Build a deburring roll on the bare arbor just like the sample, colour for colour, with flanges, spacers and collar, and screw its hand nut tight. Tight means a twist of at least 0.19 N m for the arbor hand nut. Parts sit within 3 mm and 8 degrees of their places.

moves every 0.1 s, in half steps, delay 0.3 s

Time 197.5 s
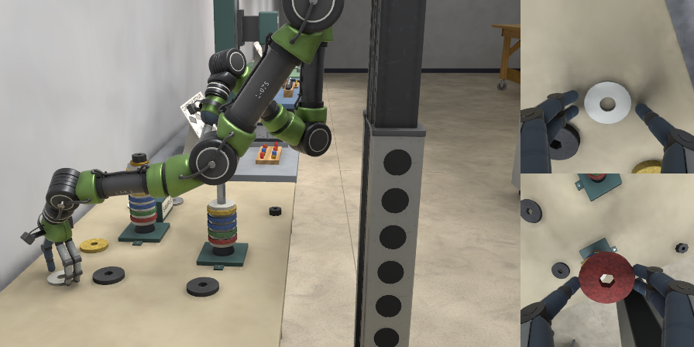C516 R469591592500600501543499590069t500456645i512542646m488542646e532591643 L376651551500600500425500566078t500548646i512453646m488453647e474576536

R509500484
hold
R503498497
hold
hold
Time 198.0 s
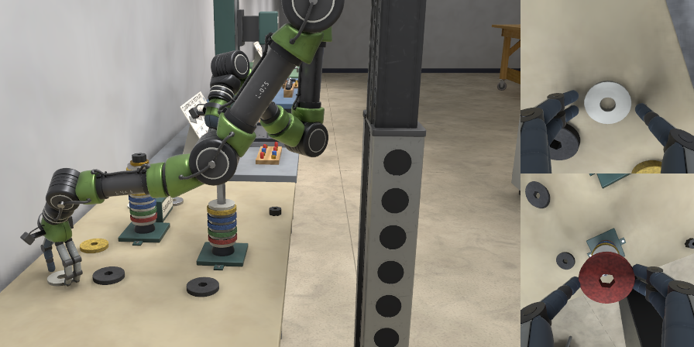C516 R472591583500600500539500592069t500456645i512542646m488542646e530591641 L376651551500600500425500566078t500548646i512453646m488453647e474576536

R502502502
R502506502
R502514502
R502518502
R502524502
R502524502
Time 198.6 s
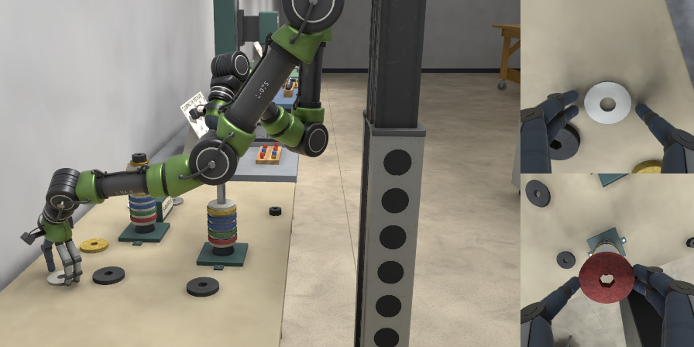C516 R472592582500600500539500592069t500456645i512542646m488542646e530591641 L376651551500600500425500566078t500548646i512453646m488453647e474576536

R502526502
R502526502500498502500
R502528502
R504528499
R504526499
